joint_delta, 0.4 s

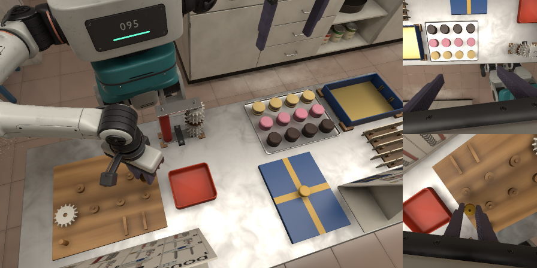R joints 103 27 -99 95 -79 86 -65, 464 -95 939, 0 0 -100, -74 -67 0, 26. L joints -10 127 39 99 132 -106 32, 350 343 1181, 0 0 -100, 0 -100 0, 128. Torso joints 330. Base. Camera 741 -61 1573, -46 22 -86, 40 92 2

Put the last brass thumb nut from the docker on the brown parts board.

R485496494526489483529492 B500500500
